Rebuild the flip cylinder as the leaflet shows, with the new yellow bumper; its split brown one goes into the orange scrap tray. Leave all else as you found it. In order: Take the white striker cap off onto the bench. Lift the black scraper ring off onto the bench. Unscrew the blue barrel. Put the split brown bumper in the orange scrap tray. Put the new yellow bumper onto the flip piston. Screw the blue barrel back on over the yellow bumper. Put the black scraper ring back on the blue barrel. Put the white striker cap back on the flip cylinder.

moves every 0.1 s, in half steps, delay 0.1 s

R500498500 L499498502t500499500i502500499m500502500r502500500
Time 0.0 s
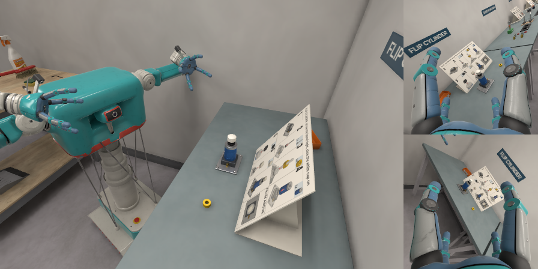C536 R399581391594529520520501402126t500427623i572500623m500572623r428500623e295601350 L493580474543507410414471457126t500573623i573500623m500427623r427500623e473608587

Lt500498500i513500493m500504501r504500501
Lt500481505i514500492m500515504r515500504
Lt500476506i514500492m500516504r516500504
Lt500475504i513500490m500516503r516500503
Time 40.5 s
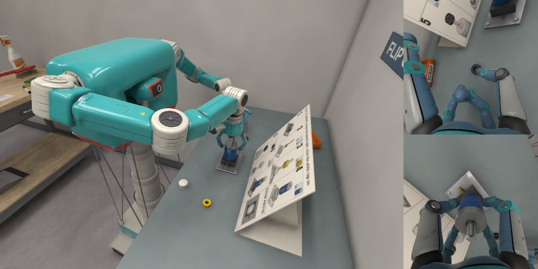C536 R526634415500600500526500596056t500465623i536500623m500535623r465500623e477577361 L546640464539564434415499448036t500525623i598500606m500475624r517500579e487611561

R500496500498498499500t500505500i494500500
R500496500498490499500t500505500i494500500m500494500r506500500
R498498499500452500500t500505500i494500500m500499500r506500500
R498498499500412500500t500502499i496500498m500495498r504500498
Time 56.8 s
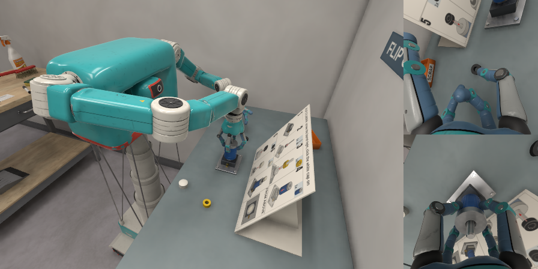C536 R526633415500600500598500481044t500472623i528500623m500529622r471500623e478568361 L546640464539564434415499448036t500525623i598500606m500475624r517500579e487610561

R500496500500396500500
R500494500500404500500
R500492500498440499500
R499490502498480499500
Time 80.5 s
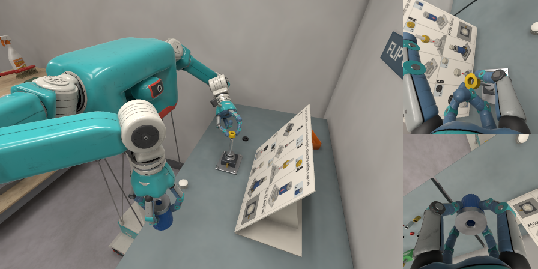C536 R474601322500600500600500493044t500472623i528500623m500530623r471500623e404547299 L527619414521559422404499473023t500519623i598500606m500483624r517500579e521611523

Ri482497493m499483494r518497493 L500524500
Ri482497493m499483494r518497493 L500528500
Ri482497493m499483494r518497493 L499542502
Ri482497493m499483494r518497493 L499556502
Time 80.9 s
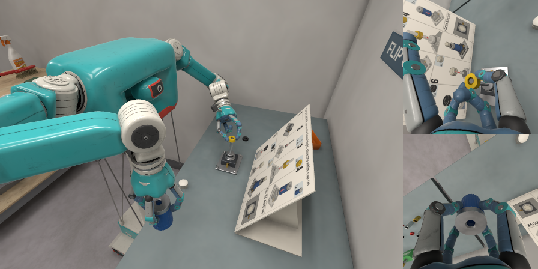C536 R474601322500600500600500493044t500472623i528500623m500530623r471500623e404547299 L527626414521560422404499473023t500519623i598500606m500483624r517500579e518614525

Ri482497493m499483494r518497493 L499556502
Ri482497493m499483494r518497493 L500552500
Ri482497493m499483494r518497493 L500538500
Ri482497493m499483494r518497493 L499522502
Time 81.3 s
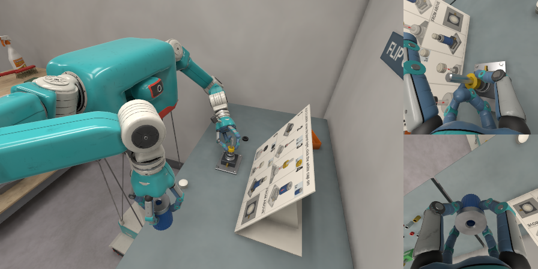C536 R474601322500600500600500493044t500472623i528500623m500530623r471500623e404547299 L527638414521559422404499473023t500519623i598500606m500483624r517500579e513618526

Ri482497493m499483494r518497493 L499508502
Ri482497493m499483494r518497493
Ri482497493m499483494r518497493
Ri482497493m499483494r518497493
Ri482497493m499483494r518497493 Lt500506500m500495500
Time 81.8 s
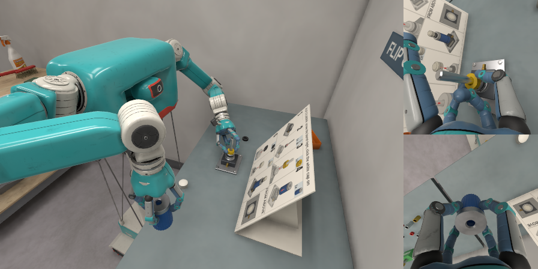C536 R474601322500600500600500493044t500472623i528500623m500530623r471500623e404547299 L527639414521559422404499473023t500519623i598500606m500483624r517500579e513618527

Ri482497493m499483494r518497493 Lt500508499
Ri482497493m499483494r518497493 Lt500508499
Ri482497493m499483494r518497493 Lt500504500m500495500
Ri482497493m499483494r518497493 Lt500500501
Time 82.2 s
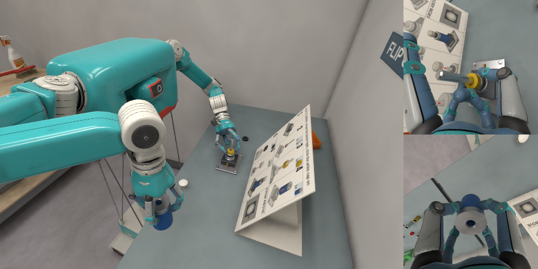C536 R474601322500600500600500493044t500472623i528500623m500530623r471500623e404547299 L527639414521559422404499473036t500528622i598500606m500478624r517500579e513618527

Ri482497493m499483494r518497493 Lt500498501
Ri482497493m499483494r518497493 Lm500498499
Ri482497493m499483494r518497493 Lt500498500
Ri482497493m499483494r518497493 L497498501
Ri482497493m499483494r518497493
Ri482497493m499483494r518497493
Ri482497493m499483494r518497493
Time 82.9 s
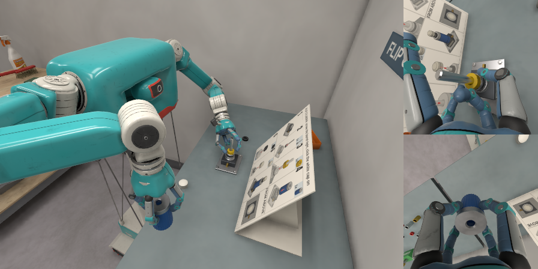C536 R474601322500600500600500493044t500472623i528500623m500530623r471500623e404547299 L527639414521559422404499473037t500525623i598500606m500475623r517500579e512618527

Ri482497493m499483494r518497493
R502496505i482497493m499483494r518497493 L498496504
R514496528500496500500i482497493m499483494r518497493 L495484517
R530496557500490500500i482497493m499483494r518497493 L489472535
R544496580500484500500i482497493m499483494r518497493 L488464547
R551496590500482500500i482497493m499483494r518497493 L491462555
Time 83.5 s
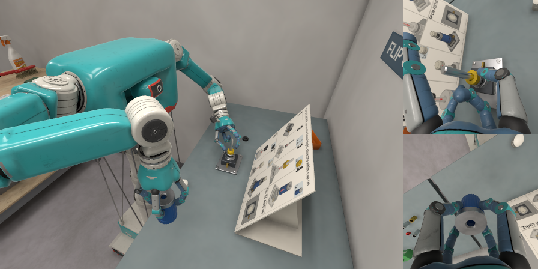C536 R478601330500600500600500499044t500472623i528500623m500530623r471500623e414549299 L526635419521559422404499473037t500525623i598500606m500475623r517500579e512615533

R552496592500482500500i482497493m499483494r518497493 L504464565502492501500
R553496595500482500500i482497493m499483494r518497493 L519468576504482502500
R553496595500482500500i482497493m499483494r518497493e596500540 L535480585504476502500
R551498594500484500500i482497493m499483494r518497493 L546496590504472502500
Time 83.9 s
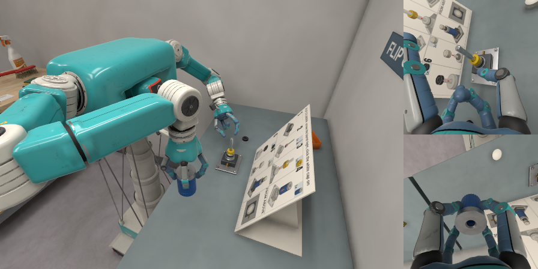C536 R490602350500600500599500512044t500472623i528500623m500530623r471500623e435551306 L529628434528561426407499464037t500525623i598500606m500475623r517500579e509608547

R551496594501484498500i482497493m499483494r518497493 L548518591506470502500
R551496594501482498500i482497493m499483494r518497493 L544538585505470504500
R552496592500482500500i482497493m499483494r518497493 L540552574505472504500
R552498592500482500500i482497493m499483494r518497493 L534556563504476502500
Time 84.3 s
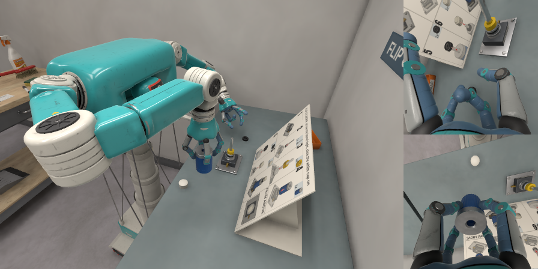C536 R501602371500600500597500525044t500472623i528500623m500530623r471500623e455551319 L539635453541564435417498445037t500525623i598500606m500475623r517500579e500603559

R552496592501482498500i482497493m499483494r518497493 L525546548503482499500
R551496594501482498500i482497493m499483494r518497493 L516532533503486499500
R551496594501482498500i482497493m499483494r518497493 L509518519502492501500
R552496592500482500500i482497493m499483494r518497494 L503506508
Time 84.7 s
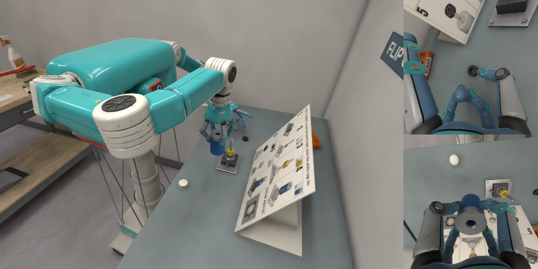C536 R513602391500600500592500538044t500472623i528500623m500530623r471500623e469552336 L544644463548566442424499435037t500525623i598500606m500475623r517500579e494605561

R552496590500482500500i482497493m499483494r518497494
R548500586501484498500i482497493m499483494r518497493
R536514568499488497500i482497493m499483494r518497493
R523530543499492497500i482497493m499483494r518497493
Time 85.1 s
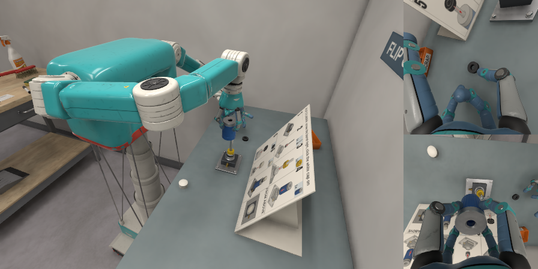C536 R524603410500600500587500550044t500472623i528500623m500530623r471500623e477552356 L545645463548566443425498434037t500525623i598500606m500475623r517500579e494605561

R511546520i482497493m499483494r518497493
R502554505i482497493m499483494r518497493
R500556500i482497493m499483494r518497493
R498554499i482497493m499483494r518497493
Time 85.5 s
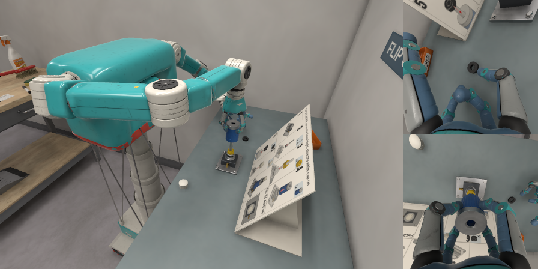C536 R526614414500600500586500552044t500472623i528500623m500530623r471500623e478559359 L545645463548566443425499434037t500525623i598500606m500475623r517500579e494605561

R497544501i482497493m499483493r518497493
R497532501i482497493m499483493r518497493
R498524499i482497493m499483494r518497493
R498520499i482497493m499483494r518497493
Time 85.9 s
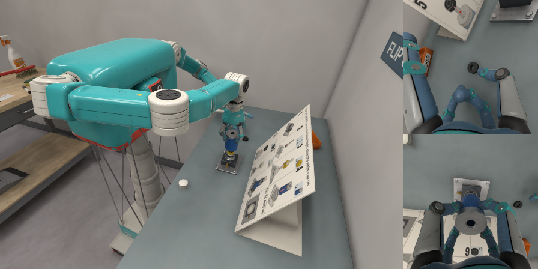C536 R526623414500600500586500552044t500472623i528500623m500530622r471500623e478563359 L545644463548566443425498434037t500525623i598500606m500475623r517500579e494605561

R499518502i482497493m499483494r518497493
R499518502i482497493m499483494r518497493
R498518499i482497493m499483494r518497493
R498518499i482497493m499483494r518497493
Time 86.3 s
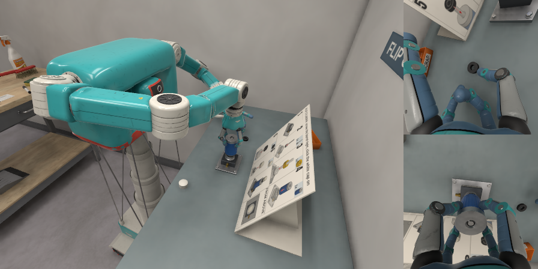C536 R526628414500600500586500552044t500472623i528500623m500530622r471500623e478566359 L545644463548566443425498434037t500525623i598500606m500475623r517500579e494605561

R500516500i482497493m499483494r518497493
R499516502i482497493m499483494r518497493
R497510501i482497493m499483494r518497493
R496506500i482497494m499483494r518497494
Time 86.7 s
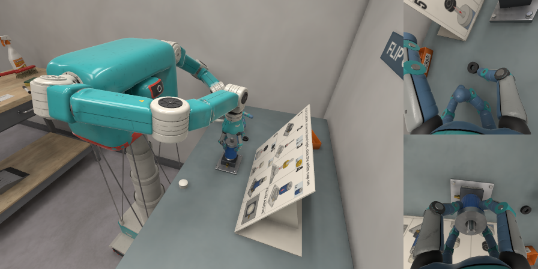C536 R526632414501600500586499552044t500472622i528500623m500530622r471500623e478568360 L545644463548566443425499434037t500525623i598500606m500475623r517500579e494605561

Ri483497494m499483494r518497494
Ri483497494m499483494r518497494
R496506500499498502500t500512496i483497494m498483494r519497494
Ri483497494m498483494r519497494
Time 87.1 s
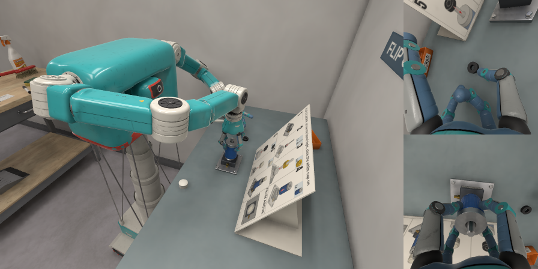C536 R526632414501600500586499552044t500472622i528500623m500530622r471500623e478568360 L545644463548566443425499434037t500525623i598500606m500475623r517500579e494605561

R497506501i482497494m498483494r519497493
Ri482497493m498483494r518497493
R500496500500508500500t500513495i482497493m498483494r518497493
R500498500501548498500i482497493m499483494r518497493
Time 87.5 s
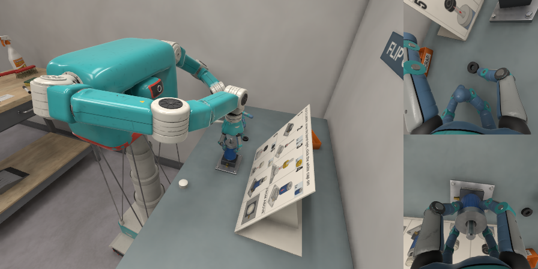C536 R526633414500600500586500552044t500472623i529500623m500530622r471500623e478568360 L545644463548566443425498434037t500525623i598500606m500475623r517500579e494605561

R500498500501588498500i482497493m499483494r518497493
R501496498503606499500t500512495i482497493m499483494r518497493
R501498498502612501500t500513495i482497493m499483494r518497493
R501498498500612500500i482497493m499483494r518497493
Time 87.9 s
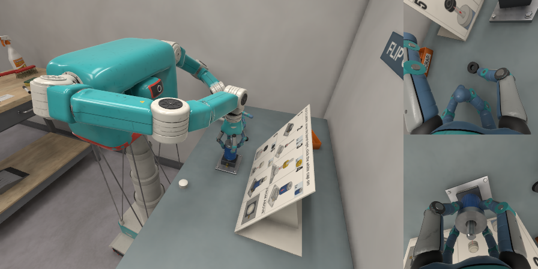C536 R526633415500600500599500490044t500472623i529500623m500530622r471500623e478569360 L545644463548566443425498434037t500525623i598500606m500475623r517500579e494605561

R499498497501612498500i482497493m499483494r518497493
R499498497501614498500t500512495i482497493m499483494r518497493
R499498497500612500500i482497493m499483494r518497493
R499498497500610500500i481497493m499483494r517497494
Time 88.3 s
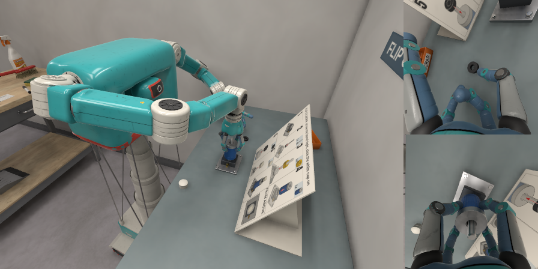C536 R526633415500600500558500419044t500472622i529500623m500530622r471500623e478569361 L545644463548566443425499434037t500525623i598500606m500475623r517500579e494605561

R499498497501610498500i481497493m499483494r517497494
R499498497501612498500i482497493m499483494r518497494e497512497
R499498497503612499500i482497493m499483494r518497494
R499498497502614501500i482497493m499483494r518497494
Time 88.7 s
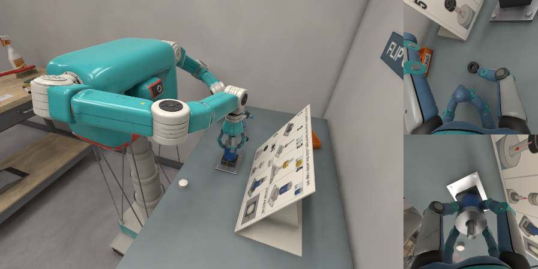C536 R526633415500600500480500402044t500472622i529500623m500529622r471500623e478571360 L545644463548566443425499434037t500525623i598500606m500475623r517500579e494605561

R499498497500612500500i482497493m499484494r518497493
R499498497500612500500i482497493m499484494r518497493
R498498499500610500500i482497493m499484494r518497493
R498498499500610500500i482497493m499484494r518497493
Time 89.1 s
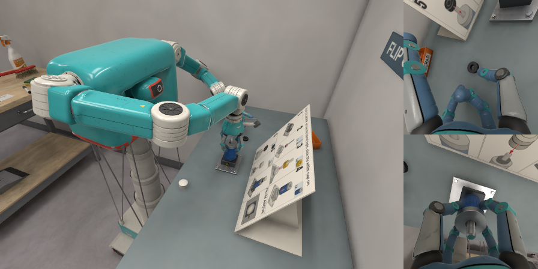C536 R526633415500600500414500450044t500472622i528500623m500529622r471500623e478572360 L545645463548566443425498434037t500525623i598500606m500475623r517500579e494605561

R498498499501612498500i482497493m499483494r518497493
R498498499501612498500i482497493m499483494r518497493
R498498499500612500500i482497493m499483494r518497493e496518500
R498498499500612500500i482497493m499483494r518497493
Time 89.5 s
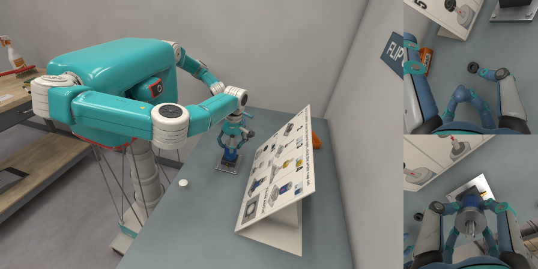C536 R526633414500600500402500520044t500472622i528500623m500529622r471500623e477573360 L545644463548566443425498434037t500525623i598500606m500475623r517500579e494605561

R498498499500612500500i482497493m499483494r518497493
R500498500500610500500i482497493m499483494r518497493
R500498500500612500500i482497493m499483494r518497493
R500498500501612498500i482497494m499483494r518497494
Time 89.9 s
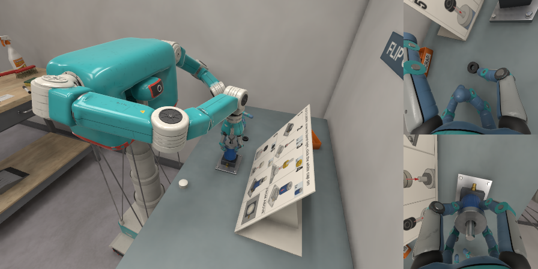C536 R526633414500600500459500591044t500472622i528500623m500529622r471500623e477576361 L545644463548566443425499434037t500525623i598500606m500475623r517500579e494605561

R500498500501604498500t500513496i482497494m499483494r518497494
R500498500500564500500i482497493m499483494r518497493
R500498500500524500500i482497493m499483494r518497493
Ri482497493m499483494r518497493
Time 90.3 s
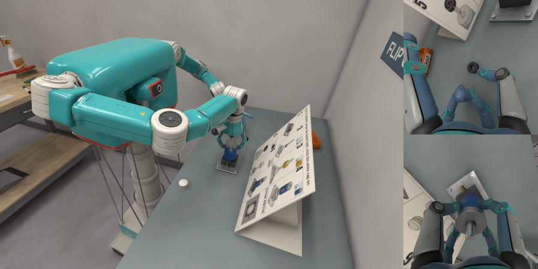C536 R526633414500600500518500598044t500472623i529500623m500529622r471500623e477578361 L545644463548566443425499434037t500525623i598500606m500475623r517500579e494605561

Ri482497493m499483494r518497493
Rt500510497i486497496m499487496r514497496
Rt500503499i495499499m500496499r505499499
R501500498500498500500t500499500i501500500m500501500r499500500
Rt500498500i502500500m500502500r498500500
R500500500500490500500t500497500i503500500m500503500r497500500
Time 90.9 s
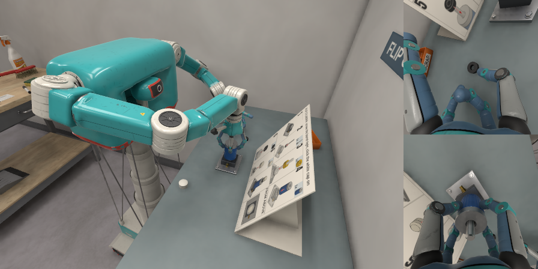C536 R526633414500600500517500598047t500471623i530500623m500531623r470500623e477578361 L545644463548566443425499434037t500525623i598500606m500475623r517500579e494605561

R500498500500452500500t500496500i503500500m500503500r496500500
R499496502500410500500i503500500m500503500
R497496501500392500500t500497500m500501500
R497498501498388499500
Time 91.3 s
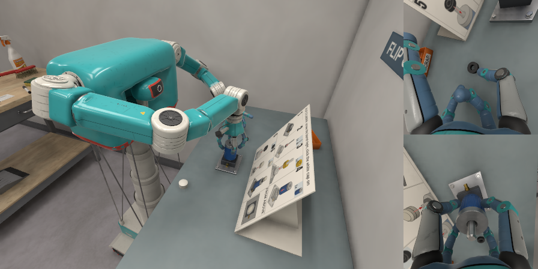C536 R526633414500600500473500596055t500467623i534500624m500535623r466500623e477576360 L545644463548566443425499434037t500525623i598500606m500475623r517500579e494605561

R499498502498388499500r499500500
R499498502499390502500t500499500
R497496501499390502500m500501500
R497496501500388500500
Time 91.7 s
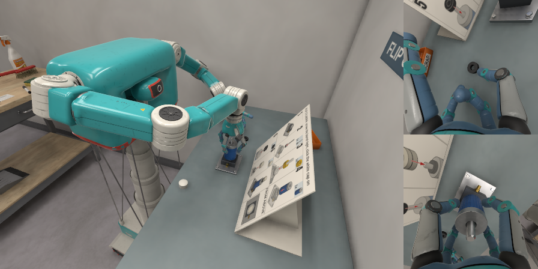C536 R526634414500600500410500544056t500465623i535500624m500535623r465500623e477573361 L545644463548566443425499434037t500525623i598500606m500475623r517500579e494605561

R500498500498388499500
R500498500498388499500
R499498502500390500500
R497496501500388500500
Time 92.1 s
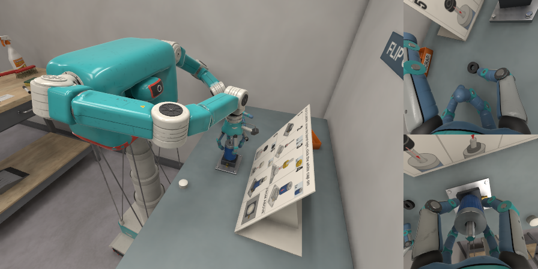C536 R526634414500600500407500463057t500465623i535500624m500535623r465500623e478572361 L545644463548566443425499434037t500525623i598500606m500475623r517500579e494605561

R498496499500388500500
R500496500498390499500e500502500
R500498500498390499500
R497498501499388502500
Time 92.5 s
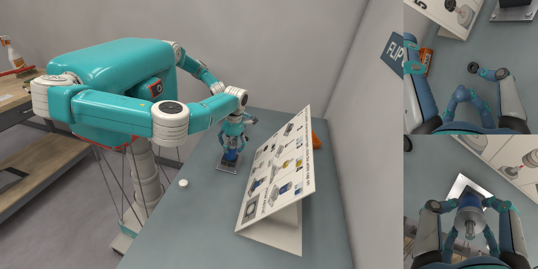C536 R526633414500600500466500406057t500465623i535500624m500535623r465500623e478571360 L545645463548566443425498434037t500525623i598500606m500475623r517500579e494605561

R498496499499388502500
R500498500498388499500
R500498500498388499500
R499498502500388500500
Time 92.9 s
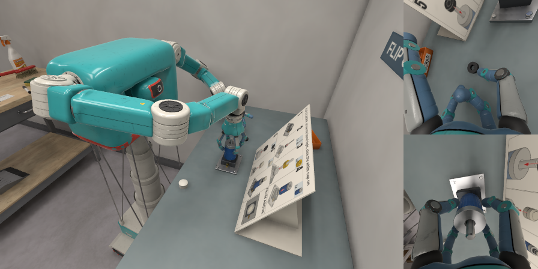C536 R526634414500600500547499412057t500465623i535500624m500535623r465500623e478570361 L545644463548566443425499434037t500525623i598500606m500475623r517500579e494605561

R497496501500390500500
R498496499498388499500
R500498500498388499500
R499498502499390502500
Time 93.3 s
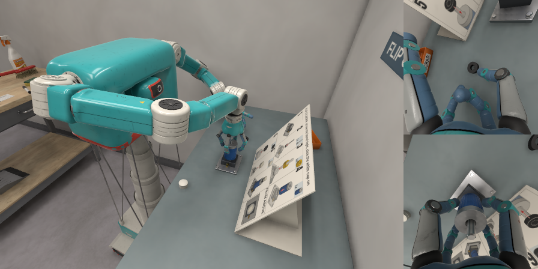C536 R526633414501600500597499476057t500465623i535500624m500535623r465500623e478568360 L545644463548566443425499434037t500525623i598500606m500475623r517500579e494605561

R499498502499390502500
R497498501498396499500
R498498499498434499500
hold
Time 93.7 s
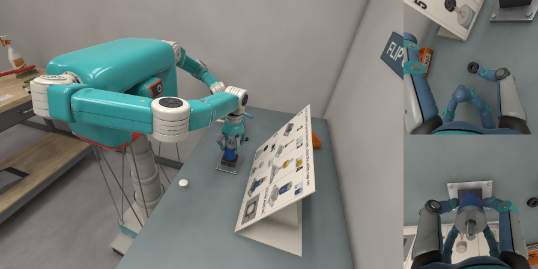C536 R526634414500600500587500550057t500465623i535500624m500535623r465500623e478568360 L545644463548566443425499434037t500525623i598500606m500475623r517500579e494605561

hold
R499496502500500500500
hold
Rt500504500i495500500m500496500r504500500
Rt500505500i494500500r505500500
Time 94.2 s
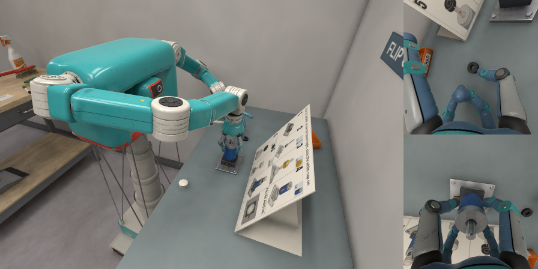C536 R526633414500600500584500554057t500465623i535500624m500535623r465500623e478568361 L545644463548566443425499434037t500525623i598500606m500475623r517500579e494605561

R497498501500502500500t500505500i494500500m500496500r505500500
Rt500505500i499500499m500496500r505500500
R500498500500510500500t500499500m500496500r505500500
R500498500500548500500t500499500m500496501r501500500
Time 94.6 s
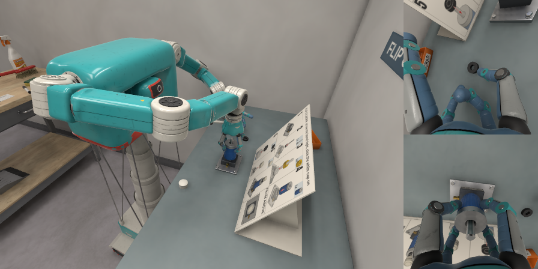C536 R526633414500600500585500552048t500470623i531500623m500531623r470500623e478568361 L545644463548566443425499434037t500525623i598500606m500475623r517500579e494605561

R499498502503590499500t500502500i498500500m500499500r502500500
R497498501503608499500t500508498i490500498m500493498r509500497e499510497
R497498501500610500500t500513496i484500495m500486495r517500494
R499498502500610500500t500515495i480500493m500482493r520500492
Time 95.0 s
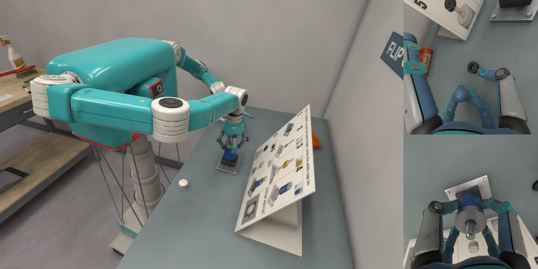C536 R526633414500600500599500490046t500470623i530500623m500529623r471500623e478569361 L545644463548566443425499434037t500525623i598500606m500475623r517500579e494605561

R499498502501612498500
R499498502503612499500i482500493
R499496502503612499500
R499496502500612500500
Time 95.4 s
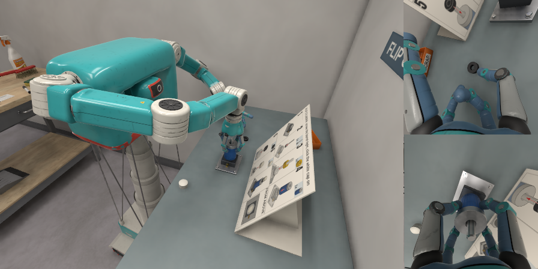C536 R526634414500600500559500419044t500471623i529500623m500528623r472500623e478569360 L545644463548566443425499434037t500525623i598500606m500475623r517500579e494605561

R499498502500612500500
R499498502503612499500e499510497
R500496500503610499500
R500498500501610498500
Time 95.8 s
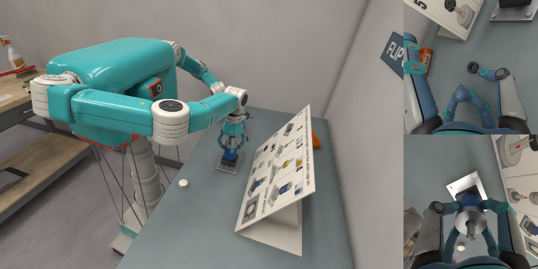C536 R526634414500600500480500402044t500471623i529500623m500528623r472500623e478571360 L545645463548566443425499434037t500525623i598500606m500475623r517500579e494605561

R500498500500612500500
R500498500500614500500
R500498500501612498500e498510499
R500498500501612498500
